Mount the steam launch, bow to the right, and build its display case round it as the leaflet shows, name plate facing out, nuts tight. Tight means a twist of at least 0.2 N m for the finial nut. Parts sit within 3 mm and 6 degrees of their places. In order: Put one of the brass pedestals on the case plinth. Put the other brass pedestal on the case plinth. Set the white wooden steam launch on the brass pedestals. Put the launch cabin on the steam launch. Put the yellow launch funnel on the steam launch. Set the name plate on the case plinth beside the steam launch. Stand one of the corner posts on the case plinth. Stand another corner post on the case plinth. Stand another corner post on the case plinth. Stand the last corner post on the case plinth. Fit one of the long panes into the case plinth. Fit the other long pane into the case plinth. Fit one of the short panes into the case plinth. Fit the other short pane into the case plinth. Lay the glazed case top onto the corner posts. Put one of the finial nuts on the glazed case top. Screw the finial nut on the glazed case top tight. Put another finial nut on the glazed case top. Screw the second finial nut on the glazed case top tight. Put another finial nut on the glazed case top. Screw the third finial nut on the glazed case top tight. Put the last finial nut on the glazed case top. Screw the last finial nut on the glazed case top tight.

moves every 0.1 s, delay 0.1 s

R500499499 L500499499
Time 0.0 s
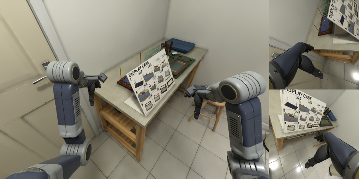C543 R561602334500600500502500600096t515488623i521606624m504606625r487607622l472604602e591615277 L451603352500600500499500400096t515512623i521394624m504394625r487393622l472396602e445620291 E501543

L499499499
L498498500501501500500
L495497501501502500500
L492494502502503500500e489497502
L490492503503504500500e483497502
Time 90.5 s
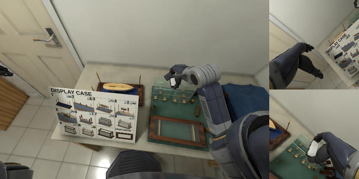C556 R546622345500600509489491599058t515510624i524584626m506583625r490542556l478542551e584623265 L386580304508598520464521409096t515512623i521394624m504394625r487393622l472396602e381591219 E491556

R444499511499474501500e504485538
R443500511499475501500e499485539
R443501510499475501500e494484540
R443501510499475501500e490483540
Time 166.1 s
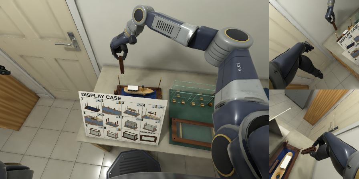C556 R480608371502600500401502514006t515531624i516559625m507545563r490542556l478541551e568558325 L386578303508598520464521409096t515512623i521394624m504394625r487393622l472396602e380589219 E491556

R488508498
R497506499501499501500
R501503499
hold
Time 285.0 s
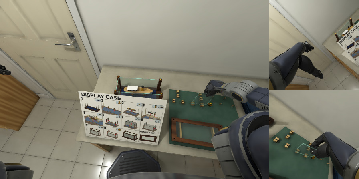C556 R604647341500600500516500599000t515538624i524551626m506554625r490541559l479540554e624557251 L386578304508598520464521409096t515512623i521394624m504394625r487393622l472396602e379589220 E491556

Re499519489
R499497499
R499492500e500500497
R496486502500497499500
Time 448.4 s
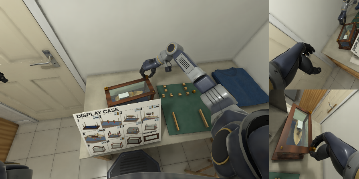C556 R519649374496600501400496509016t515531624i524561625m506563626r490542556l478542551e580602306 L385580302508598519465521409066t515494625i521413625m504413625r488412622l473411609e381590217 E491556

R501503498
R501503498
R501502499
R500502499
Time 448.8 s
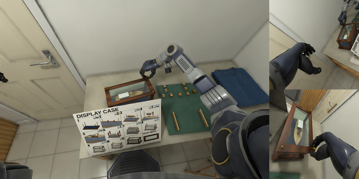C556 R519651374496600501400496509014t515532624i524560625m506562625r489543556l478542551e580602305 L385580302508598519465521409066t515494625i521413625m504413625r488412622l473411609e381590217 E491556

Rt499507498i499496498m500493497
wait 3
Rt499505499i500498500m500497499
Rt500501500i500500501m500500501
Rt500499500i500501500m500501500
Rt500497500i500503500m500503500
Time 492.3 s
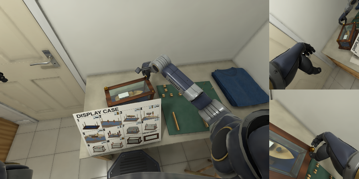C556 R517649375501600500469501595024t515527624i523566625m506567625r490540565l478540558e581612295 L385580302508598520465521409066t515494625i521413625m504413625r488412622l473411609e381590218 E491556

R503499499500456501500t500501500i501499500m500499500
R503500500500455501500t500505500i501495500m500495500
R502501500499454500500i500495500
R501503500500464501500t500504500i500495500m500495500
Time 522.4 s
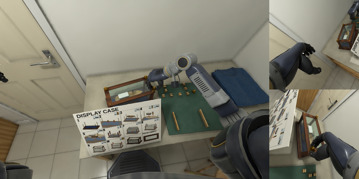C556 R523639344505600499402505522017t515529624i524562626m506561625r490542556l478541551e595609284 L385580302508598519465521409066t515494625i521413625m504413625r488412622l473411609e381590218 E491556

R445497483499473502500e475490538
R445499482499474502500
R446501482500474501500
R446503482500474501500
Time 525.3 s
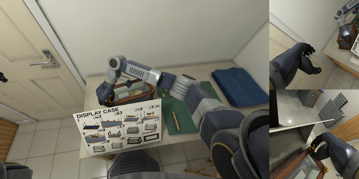C556 R464647326504600500428503430017t515529624i524562626m506561625r490542556l478541551e549597317 L385580302508598519465521409066t515494625i521413625m504413625r488412622l473411609e381590218 E491556

R501503499
R501503499
R501502499
R501502499
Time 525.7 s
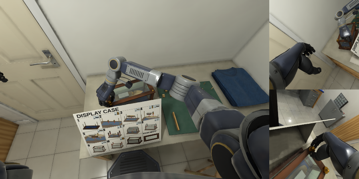C556 R464649327503600501429503430017t515529624i524562626m506561625r490542556l478541551e548598316 L385580302508598519465521409066t515494625i521413625m504413625r488412622l473411609e381590218 E491556

R501503499
R501503499
R501503499
hold
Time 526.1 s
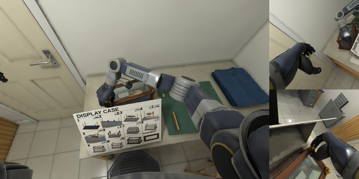C556 R464650326503600501429503430017t515529624i524562626m506561625r490542556l478541551e548599316 L385580302508598519465521409066t515494625i521413625m504413625r488412622l473411609e381590218 E491556

R501500499
R501500499
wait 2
Rt500505498i500498499m500498499
Rt500501500i500501500m500500501
Rt500499500i500502500m500502500
Rt500497500i500503500m500503500
Rt500496500i500504500m500504499
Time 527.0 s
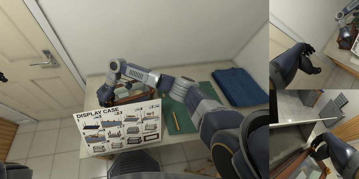C556 R464651326503600501429503430020t515528625i524563625m506562626r490542556l478541551e548599316 L385580302508598519465521409066t515494625i521413625m504413625r488412622l473411609e381590218 E491556

Rt500494500i500507500m500508500r500499502l500499502
Rt500497500r500497503l500499504
Rr500499506l500499503
Rr500500504l501498503
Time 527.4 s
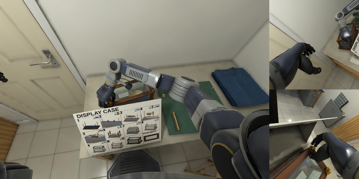C556 R464651326503600501429503430032t515522624i524569625m506570625r490541558l478541553e548599316 L385580302508598519465521409066t515494625i521413625m504413625r488412622l473411609e381590218 E491556

Rr500500503l501498503
R501498499r500500502l501499503
R501496499r500500502
R502493499t500504499i500498499m500498499r500500503l500501502
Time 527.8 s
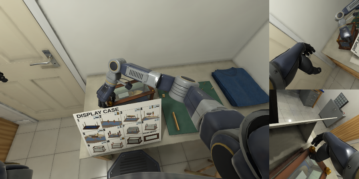C556 R464651326503600501429503430033t515522624i524570625m506571626r491540563l479538557e548599316 L385580302508598519465521409066t515494625i521413625m504413625r488412622l473411609e381590218 E491556

R502491500t500508499i499496500m500496499r500500501l500501500
R502492500499497501500t500501500i499500500m500499500r500500502l500500501
R504496499499491503500t500504500i500498500m500498500r499500500
R504500499499490503500t500500501i500497500m500498500r500500501
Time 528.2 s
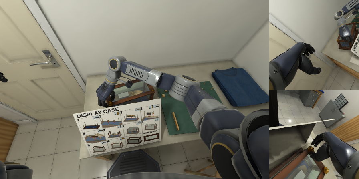C556 R464648327503600501430502428025t515528624i523568625m506568625r491540565l479539559e548598316 L385580302508598520465521409066t515494625i521413625m504413625r488412622l473411609e381590218 E491556

R503503499t500503500i500495500m500496500
R501505499t500504500i500496500m500496500
R501507498500503500500i500496500m500496500
R501507498500515500500t500504500i500496500m500496500
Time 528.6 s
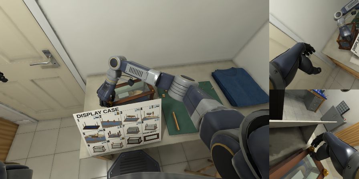C556 R465649327500600500437500423019t515530624i523564625m506565625r491540566l479539559e547598316 L385580302508598519465521409066t515494625i521413625m504413625r488412622l473411609e381590218 E491556

R502504499501534500500t500501500i500499500m500499500e529515488
R502502499501547500500t501509497i500498499m500496498r499500498l500500499e537519483
R502500498500550500500t502510497r500500497l500500497
R501500498500549500500t502511497i499494499m500493498r500500497l501500497
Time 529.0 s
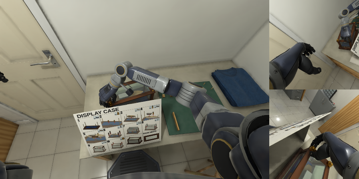C556 R465651326501600501409501458018t515531624i524563625m506565625r490540566l479539559e558605311 L385580302508598520465521409066t515494625i521413625m504413625r488412622l473411609e381590218 E491556

R500499498500549500500t502511497i499493498m499491497r500500497
R499499498500550501500t502512497r500500497l501501498
R499499499501551500500t503514496i498493498r500500497l500500498
R500499499501551500500t503516495m500492497r500500497l500500498
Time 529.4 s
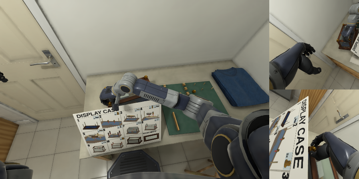C556 R464651326501600499403501523016t514531624i524562625m506564625r490540562l479539556e564614300 L385580302508598519465521409066t515494625i521413625m504413625r488412622l473411609e381590218 E491556

R500499499501551500500t503517495i499493498m500491497r500501498l500501498
R500499500500552500500e463506495
R500499500500552499500i499492497r500501498l500501498
R500497500501543499500t502510497i499495499m500494498r500500499l500500499
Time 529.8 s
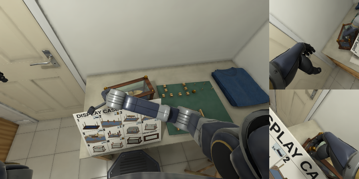C556 R464651326500600499447500585016t515532624i524561625m506564625r491540559l479540553e551621293 L385580302508598519465521409066t515494625i521413625m504413625r488412622l473411609e381590218 E491556

R500492500501522499500t500502500i499500500m500499500r500499500l500499501
R500489500t500499500i500502500m500501500r500499501
R501492499t500498500i500503500m500503500r500500501l500500501
R502498498t500496500i500506500m500504500r500500502l500500501
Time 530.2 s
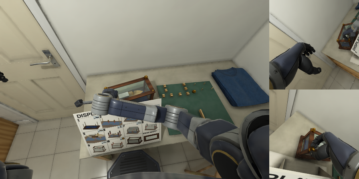C556 R464649327500600500494500600016t514531624i524561625m506563626r491540558l479540553e541620295 L385580302508598519465521409066t515494625i521413625m504413625r488412622l473411609e381590218 E491556

Ri500504500r500500503l501499502
Rt501498500r500500504l501498503
Rr499500504
R501500499500498500500m501500500r499501503l500500502
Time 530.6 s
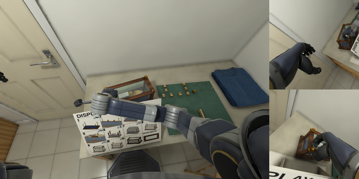C556 R464648327500600500494500600024t514528624i524566625m506567626r491540561l479539555e541619295 L385580302508598519465521409066t515494625i521413625m504413625r488412622l473411609e381590218 E491556

R502499499500482500500r500500502e517501501
R502499498500461500500r500500502l500500501
R503499498500450501500l500500501e540501498
R503499498500448501500
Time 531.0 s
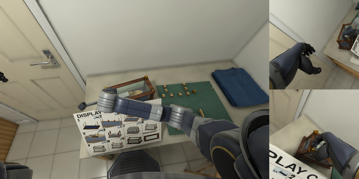C556 R464648326501600500465500594024t515527624i524567625m507567626r490540565l479538558e549620295 L385580302508598520465521409066t515494625i521413625m504413625r488412622l473411609e381590218 E491556

R502499499500448501500l500501501
R501499499500448500500
R502499500500448500500l500501501
R503499500499449501500
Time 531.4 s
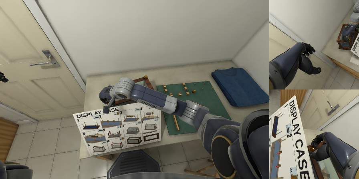C556 R464649326501600500413501549024t515527624i524567625m507567626r490540566l479539559e561616299 L385580302508598520465521409066t515494625i521413625m504413625r488412622l473411609e381590218 E491556

R503499501499450501500
R502498501499450501500t500501500m500499500
R501499500499450501500t500505500i500496500m500494500
R500501500500449501500
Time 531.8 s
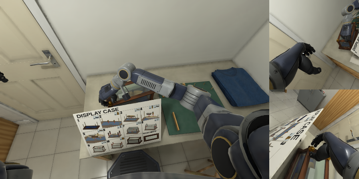C556 R465649326501600500407501464024t515527624i524567625m507567626r490540566l478539560e559605311 L385580302508598519465521409066t515494625i521413625m504413625r488412622l473411609e381590218 E491556

R500503499500463501500t500504500i500495500m500494500
R501506499t499500500i499500500m500498499e486492505
R502506499500513500500t500504499i499499500m499498499r500500499l501500499e511505497
R503506499500537499500t500507498i499498499m499498499r500500498l501500498e530518487
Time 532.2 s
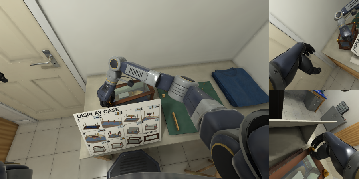C556 R465650326499600500437499423015t515531624i524562625m507561626r490540566l478539560e548598316 L385580302508598519465521409066t515494625i521413625m504413625r488412622l473411609e382590217 E491556

R503504498500548499500t502508498r500500497l500500497e536524480
R502502497500550500500t503509498m500495498r500500497e531523478
R501502497500550500500t504509498i500495499r500500497l500500498
R500501497500549500500
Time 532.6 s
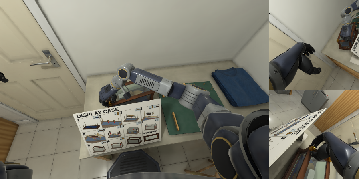C556 R464651327501600500406501466017t513531624i523564625m506563626r490540563l479539557e561606309 L385580302508598519465521409066t515494625i521413625m504413625r488412622l473411609e381590217 E491556

R499500497500549501500t504511497i499494498m500493497r500501498l501501498
R499500497501550501500
R499500497501551501500t504514496i499493498m500492497r500501498l500501498
R498500498500552501500
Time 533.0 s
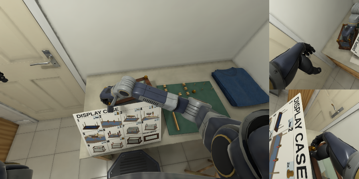C556 R464651326501600499408501539017t514531624i524563625m506563625r490541561l479540555e562616299 L385580302508598519465521409066t515494625i521413625m504413625r488412622l473411609e381590218 E491556

R498500498500553501500t504516495i499492498r500501498l500501498e464508493
R498500499501553500500
R498498499501544500500t503510497i499495498m500495498r500500499l500500499
R499493499501523501500t501502500i500499500m500499500r500499501l500499501
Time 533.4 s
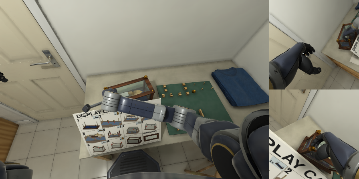C556 R464651327501600499473501596016t514531624i524563625m506562625r490542558l478541552e547620295 L385580302508598519465521409066t515494625i521413625m504413625r488412622l473411609e381590218 E491556

R499490499t500499500i500501500m500501500
R500491499501500501500t501497500i500503500m500502499r500500501l500500501
Rt500496500m500504500r500500501l500500501
Rt501497500r500500502l501499502
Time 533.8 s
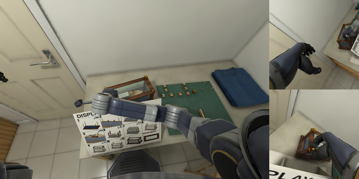C556 R464648326501600499492501600018t514530624i524564625m506564625r490541559l478541553e542619295 L385580302508598519465521409066t515494625i521413625m504413625r488412622l473411609e381590218 E491556

Rt501498500r500500503l501498503
Rr500500504l501498503
hold
R500499500l500500502
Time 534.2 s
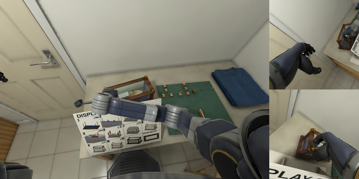C556 R464648326500600500492500600024t514527624i524566625m506567625r490541562l479539557e542619295 L385580302508598519465521409066t515494625i521413625m504413625r488412622l473411609e381590218 E491556

Rr500500502
hold
Rl500500501
hold
R501500499500499500500
R501500499500482500500i500501500e517501500
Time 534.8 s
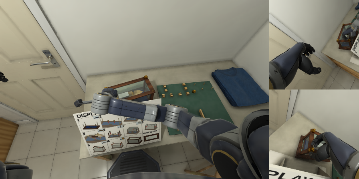C556 R463648327500600500492500600024t515527624i524566625m506567625r490541565l479539559e541619295 L385580302508598519465521409066t515494625i521413625m504413625r488412622l473411609e381590218 E491556

R502499499500461500500
R503498498500450501500e540501499
R503499498500448501500
R503499499500448501500
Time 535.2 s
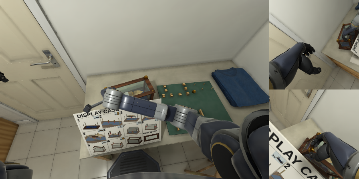C556 R464649327501600500454501589025t515527624i524567625m506567625r490541565l479539559e553620295 L385580302508598520465521409066t515494625i521413625m504413625r488412622l473411609e381590218 E491556

R502499499500447501500e524479522
R502499499500448500500
R502499500499450500500
R502499500499450501500
